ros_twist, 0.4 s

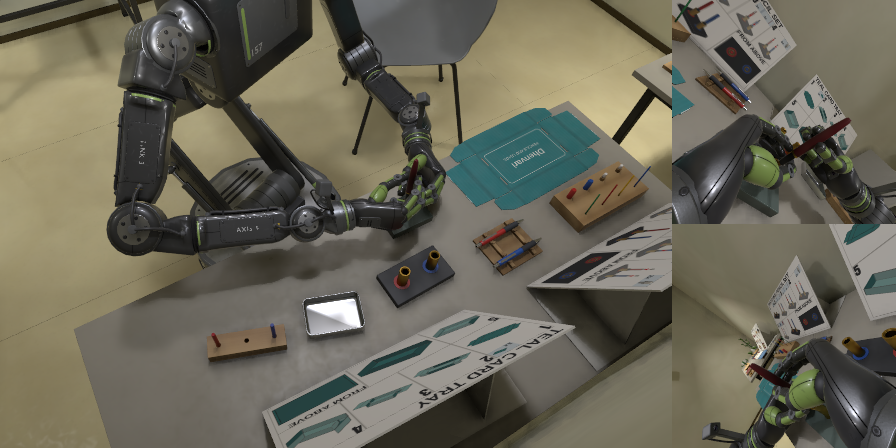R 489 -56 873, 0 100 0, 100 0 0, 9, tips 15 34 125, 24 58 126, 6 58 126, -10 42 56, -22 42 51. L 489 -46 818, 0 -100 0, -100 0 0, 15, tips 15 -31 124, 24 -62 126, 7 -61 125, -10 -40 66, -21 -39 59. Base. Camera 714 -633 1640, -31 45 -84, 80 60 3

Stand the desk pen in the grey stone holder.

right_twist: {linear: {x: 0.000, y: 0.000, z: 0.000}, angular: {x: 0.00, y: 0.00, z: 0.00}}
right_gripper: {position: 0.000}
right_thumb: {thumb_x: 0.000, thumb_y: 0.000, thumb_z: 0.000}
right_index: {index_x: 0.000, index_y: 0.000, index_z: 0.000}
right_middle: {middle_x: 0.000, middle_y: 0.000, middle_z: 0.000}
right_ring: {ring_x: 0.000, ring_y: 0.000, ring_z: 0.000}
right_little: {little_x: 0.000, little_y: 0.000, little_z: 0.000}
left_twist: {linear: {x: 0.003, y: 0.001, z: -0.001}, angular: {x: 0.00, y: 0.00, z: 0.00}}
left_gripper: {position: 0.015}
left_thumb: {thumb_x: 0.000, thumb_y: 0.000, thumb_z: 0.000}
left_index: {index_x: 0.000, index_y: 0.000, index_z: 0.000}
left_middle: {middle_x: 0.000, middle_y: 0.000, middle_z: 0.000}
left_ring: {ring_x: 0.000, ring_y: 0.000, ring_z: 0.000}
left_little: {little_x: 0.000, little_y: 0.000, little_z: 0.000}
cmd_vel: {linear: {x: 0.000, y: 0.000}, angular: {z: 0.000}}
